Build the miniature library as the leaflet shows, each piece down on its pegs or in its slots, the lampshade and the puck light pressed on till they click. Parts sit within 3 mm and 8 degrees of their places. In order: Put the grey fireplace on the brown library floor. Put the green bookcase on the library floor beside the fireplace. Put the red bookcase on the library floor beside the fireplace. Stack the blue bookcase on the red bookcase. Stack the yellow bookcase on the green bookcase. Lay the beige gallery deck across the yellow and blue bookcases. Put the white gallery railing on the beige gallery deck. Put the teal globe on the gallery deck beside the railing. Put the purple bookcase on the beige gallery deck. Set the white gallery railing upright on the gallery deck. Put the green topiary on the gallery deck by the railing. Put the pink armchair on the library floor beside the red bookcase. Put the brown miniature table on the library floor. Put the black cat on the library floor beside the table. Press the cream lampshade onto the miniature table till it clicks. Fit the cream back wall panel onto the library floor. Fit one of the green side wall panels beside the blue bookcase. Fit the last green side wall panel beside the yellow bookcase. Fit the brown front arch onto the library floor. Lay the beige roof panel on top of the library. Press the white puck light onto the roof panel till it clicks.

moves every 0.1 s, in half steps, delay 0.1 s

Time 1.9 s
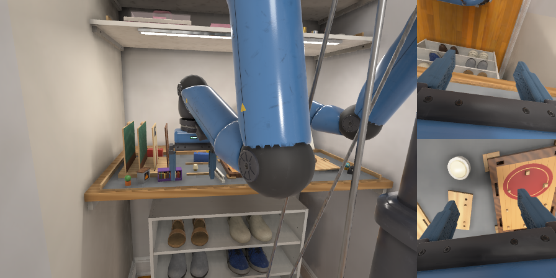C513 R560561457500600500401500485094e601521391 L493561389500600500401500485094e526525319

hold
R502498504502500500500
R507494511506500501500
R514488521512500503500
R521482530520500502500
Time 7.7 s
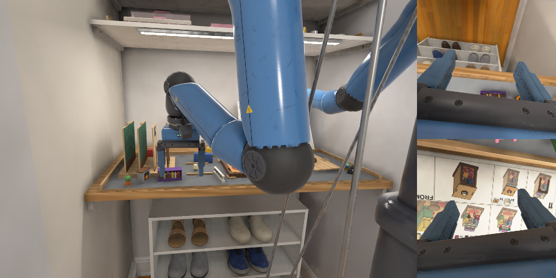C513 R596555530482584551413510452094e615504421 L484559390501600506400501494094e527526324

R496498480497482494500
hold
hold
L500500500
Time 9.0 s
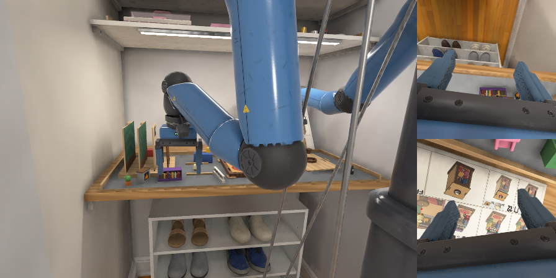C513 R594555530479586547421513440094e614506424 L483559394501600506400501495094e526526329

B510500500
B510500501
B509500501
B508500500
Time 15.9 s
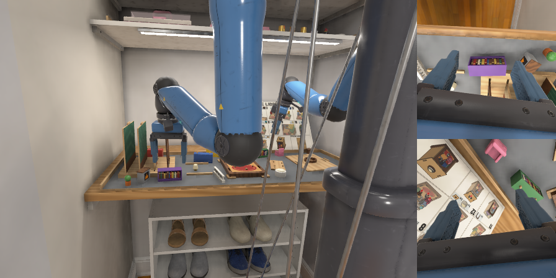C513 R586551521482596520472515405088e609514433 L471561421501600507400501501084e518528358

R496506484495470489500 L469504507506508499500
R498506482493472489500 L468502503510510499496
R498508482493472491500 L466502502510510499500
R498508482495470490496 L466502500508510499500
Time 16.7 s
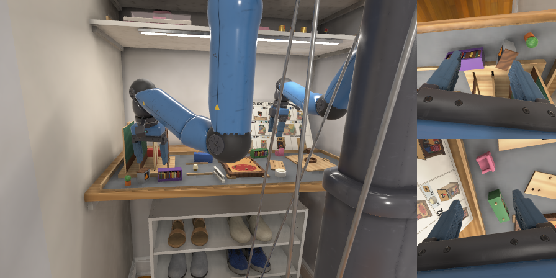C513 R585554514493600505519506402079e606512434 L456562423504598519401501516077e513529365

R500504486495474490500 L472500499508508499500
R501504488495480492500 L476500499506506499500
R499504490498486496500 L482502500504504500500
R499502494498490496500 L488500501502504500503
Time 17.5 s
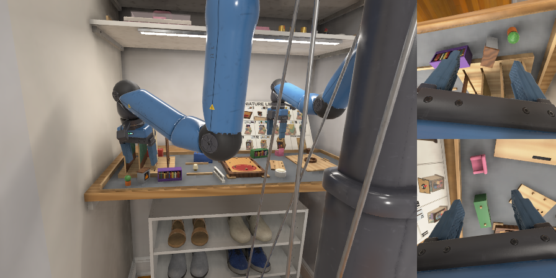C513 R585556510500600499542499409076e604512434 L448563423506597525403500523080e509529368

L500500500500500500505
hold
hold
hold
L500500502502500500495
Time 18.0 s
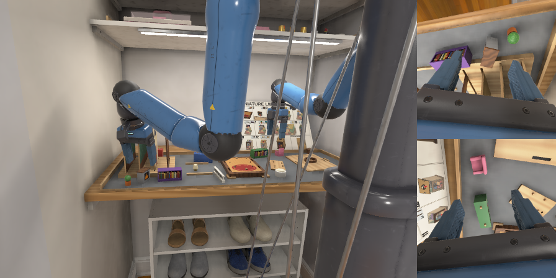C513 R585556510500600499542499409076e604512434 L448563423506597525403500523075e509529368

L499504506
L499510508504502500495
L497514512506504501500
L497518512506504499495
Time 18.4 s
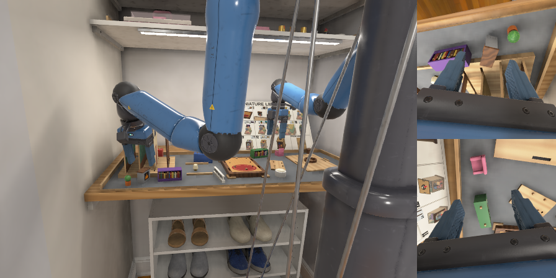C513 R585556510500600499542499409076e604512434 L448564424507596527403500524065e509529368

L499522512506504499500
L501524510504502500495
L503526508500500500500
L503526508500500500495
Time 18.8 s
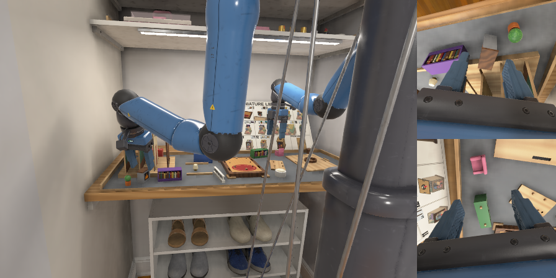C513 R585556510500600499542499409076e604512434 L447569427508595530403500526055e509529368

L501524506
L500522504500500500495
L502518502
L502512500500500500496
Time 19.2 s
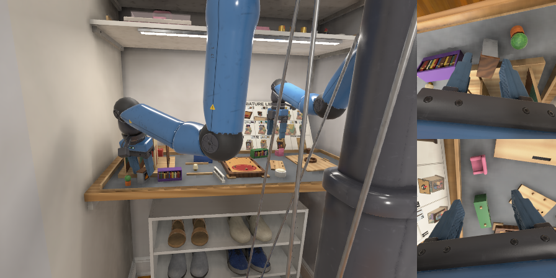C513 R585556510500600499542499409076e604512434 L448575428508595530404500526045e510529368

L500506500
hold
hold
L500500500500500500495
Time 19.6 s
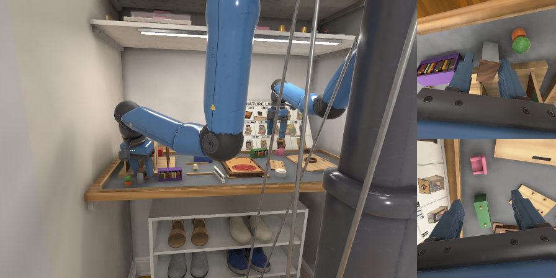C513 R585556510500600499542499409076e604512434 L448576428508595530403500526041e510529368

hold
L500500500500500500495
hold
L500500498500500500495
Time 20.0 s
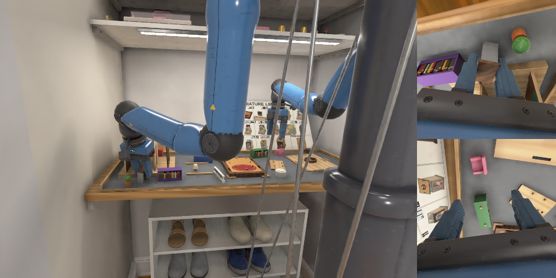C513 R585556510500600499542499409076e604512434 L448576428508595530403500526031e510529368

hold
L500500500500500500495
hold
L500502500500500502495
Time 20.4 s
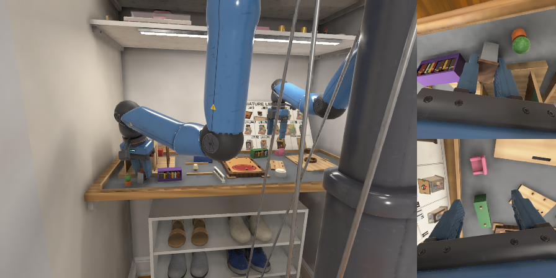C513 R585556510500600499542499409076e604512434 L448576428508595530403500526027e510529368

hold
L500502500500500500500
hold
hold
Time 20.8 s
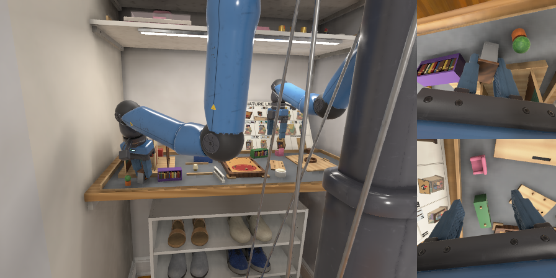C513 R585556510500600499542499409076e604512434 L448576428507595530404499526027e510529367

L498490500
L498476500
L500456500
L504442500
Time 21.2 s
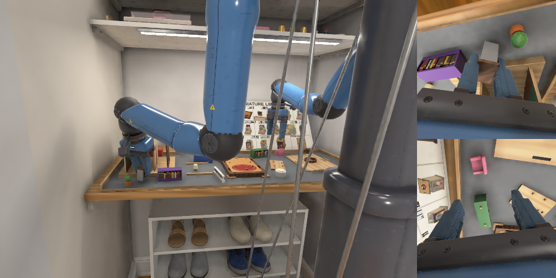C513 R585556510500600499542499409076e604512434 L448572428507595530403499526027e510529368

L516440502500504500500
L532448502498510500500
L555468506496516500500
L574488512496522500500
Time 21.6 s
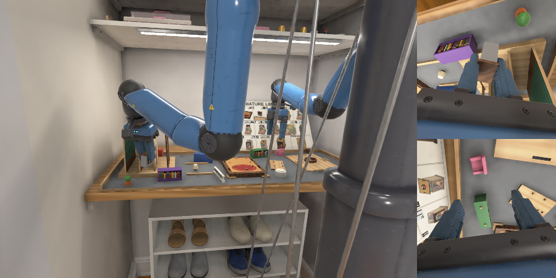C513 R585556510500600499542499409076e604512434 L453560429508595529405499531027e509529368

L580496513496524500500
L582496513496526500500
L582496513496526500500
L582496515496524500500
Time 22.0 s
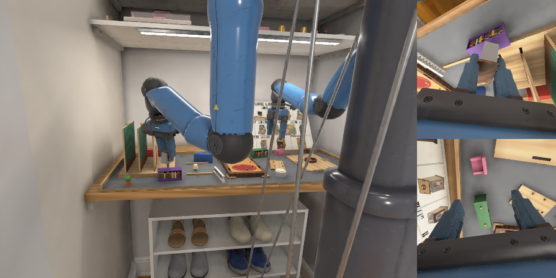C513 R585556510500600499542499409076e604512434 L471559432512597523412499548027e514529363

L577498524498526498500
L572500534500526496500
L566502547500526496500
L560502556500528496500
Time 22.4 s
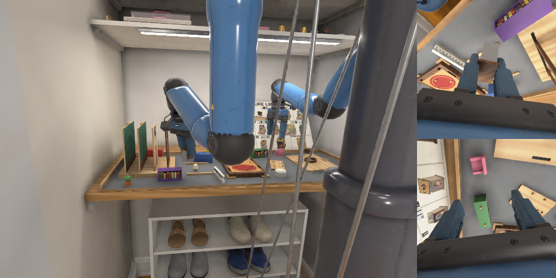C513 R585556510500600499542499409076e604512434 L488559438516597518424501564027e515528361

L559502558500528496500
L559500558500528496500
L561502560499528494500
L559502562499528494500
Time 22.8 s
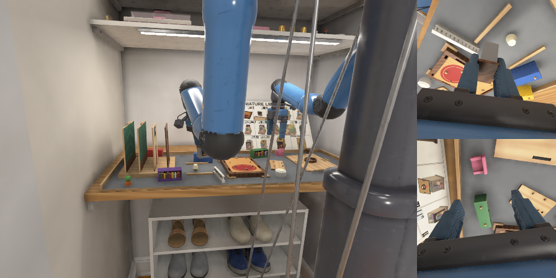C513 R585556510500600499542499409076e604512434 L501559451522597513439503579027e510529369

L559502562502528496500
L559500560502526496500
L559500558500526496500
L558500556500528496500
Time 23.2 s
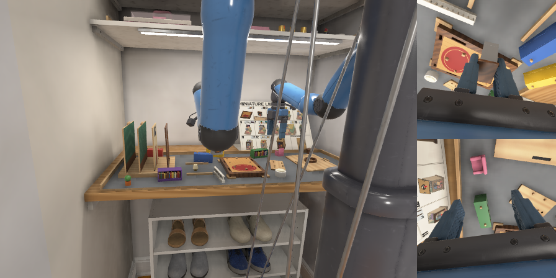C513 R585556510500600499542499409076e604512434 L514560464527596507457505590027e508527382

L559502558502528496500
L559504558502526496500
L558508554500524496500
L554514548500522496495
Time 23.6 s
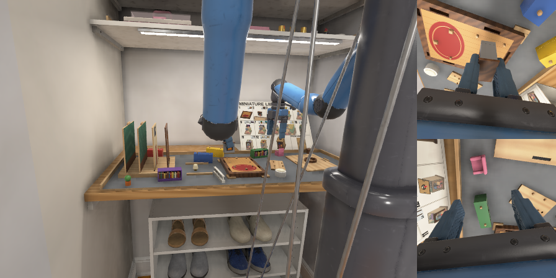C513 R585556510500600499542499409076e604512434 L527561477531595501478506597025e510524397

L540526536
L527534523
L515530512502500500500
L509520507
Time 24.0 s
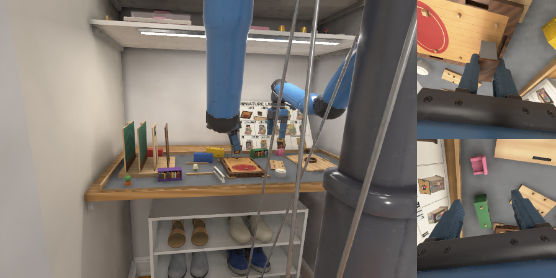C513 R585556510500600499542499409076e604512434 L536567484532595498485507599025e513520405

L504510504
hold
L500500500
hold
hold
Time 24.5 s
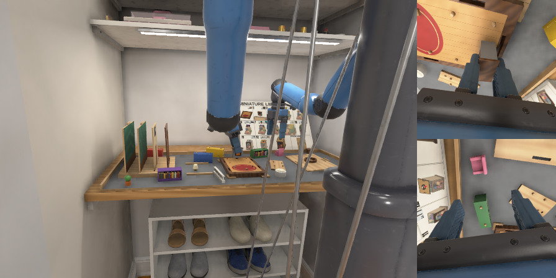C513 R585556510500600499542499409076e604512434 L536569485532595499485506599025e513520406

hold
L498498500502500502500
L498498500506500503500
L500498500508500503500
L500498500510500503500
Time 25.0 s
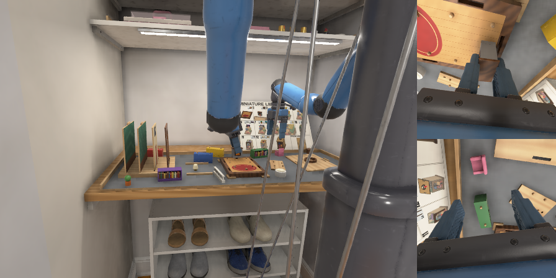C513 R585556510500600499542499409076e604512434 L536569485530595502485502599025e513521404

L500496500510500503500
L500496498510500503500
L500498500508500503500
L500500500506500501500
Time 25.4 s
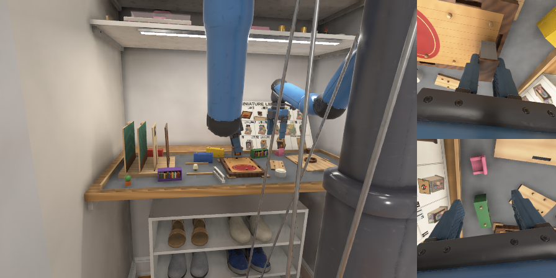C513 R585556510500600499542499409076e604512434 L536569485528596509485495599025e513522401

hold
L498500500
L498502500
L500504500
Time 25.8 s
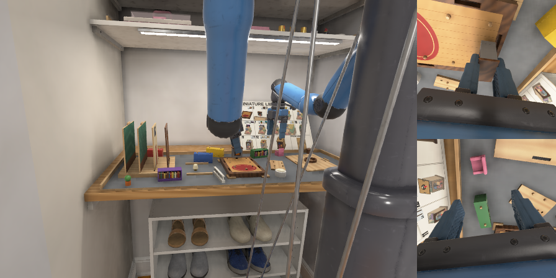C513 R585556510500600499542499409076e604512434 L536569485528595511485493599025e513523400

L500506500
L500506500
L500506500
L500504498
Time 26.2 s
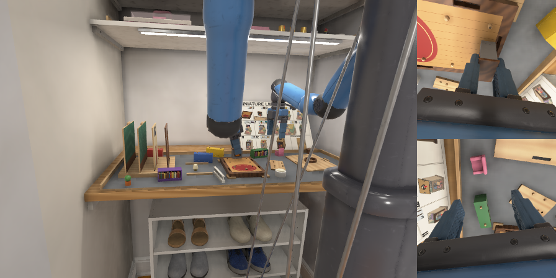C513 R585556510500600499542499409076e604512434 L536571485528595511485493599025e513523400

L500504500
L500506500
L500506500
L500500500
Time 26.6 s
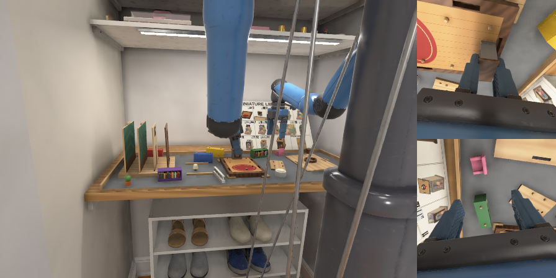C513 R585556510500600499542499409076e604512434 L536571485528595511485493599025e513523400

hold
hold
hold
hold
hold
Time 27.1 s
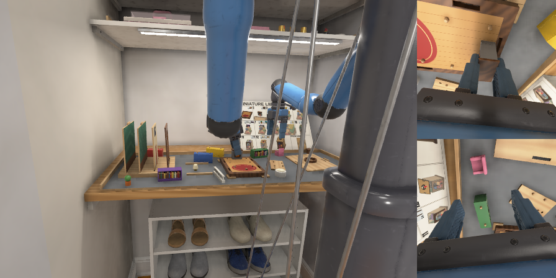C513 R585556510500600499542499409076e604512434 L536571485528595511485493599025e513523400

R496502500500500500495 L500500500500500500519
R490506499
R484510498
R480512498500502500495
R476516499500502500495
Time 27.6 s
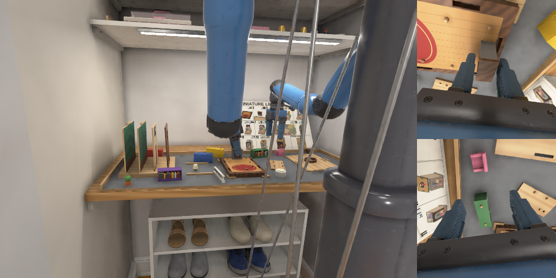C513 R582558510500600499542499409068e603512434 L536571485528595511485493599044e513523400

R470518499502502500495
R468518498502502500495
R470520497500500502495 L500496500
R472522499500502502495 L496488498
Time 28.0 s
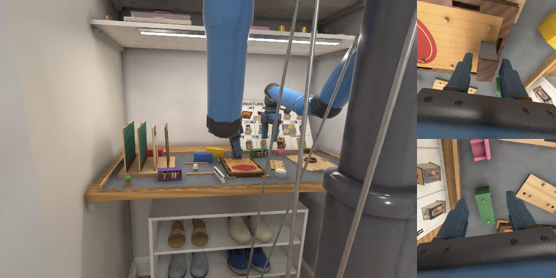C513 R576561510500600500540500408061e601511434 L536571485528595511485493599044e513523400

R476522501502502500495 L492474499
R480524500502500500495 L490460501
R484528498500500500495 L486448504500498500500
R489532495500500500496 L480454502498488500500
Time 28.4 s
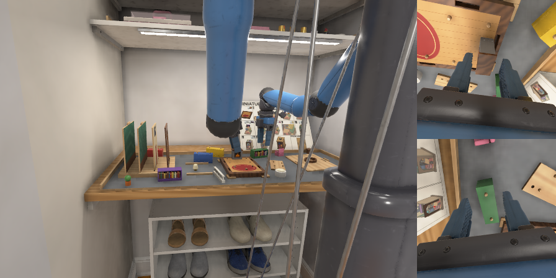C513 R571566510500600500540500408051e599511434 L534566485528595511485493599044e513523400

R491532493 L476470503494476503505
R493528493 L472486503492470503500
R496522496 L470494505494466503503
R498516498 L468496503494464503500
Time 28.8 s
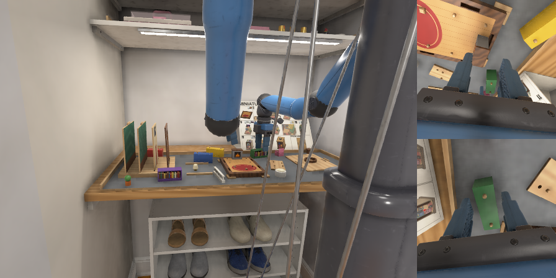C513 R569574508500600500540500408047e598511434 L528558486524596512467496594049e512522402

R498510498 L466498504492466503500
L466498504492466503500
R500500500500500500495 L468498505492464503500
L469498507492464505500
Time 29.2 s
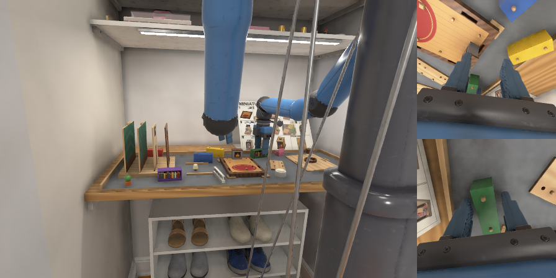C513 R568576508500600500540500408047e597511434 L521558487519597513442500582047e510521403

L469498507494464505503
L468496505494464503500
R500498500500500500495 L470498503492466503504
L468498503492466503500
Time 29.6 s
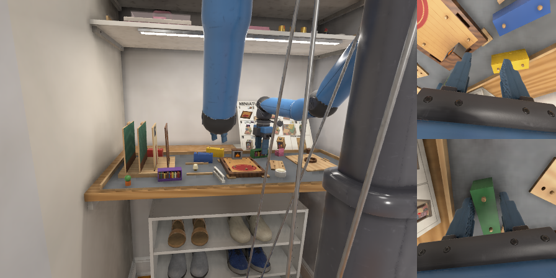C513 R568576508500600500540500408037e597511434 L514557489513598512422502562051e509521405

R500500500500500500495 L468498503494466503500
L468496503494464505500
R500500500500500502495 L470496503492464505500
L470498503492466503500
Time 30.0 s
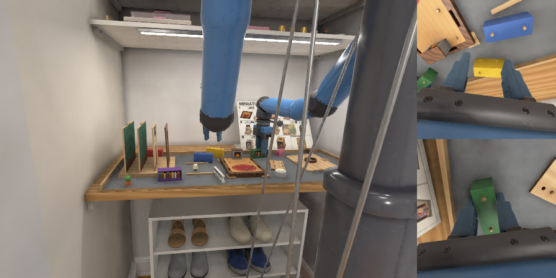C513 R568576508500600500540500408029e598511434 L507557489507599510408503539051e508519407

R502500498500500500495 L470498501492466503504
L470496501494464503500
L470496503494464503500
L470496503492466503500
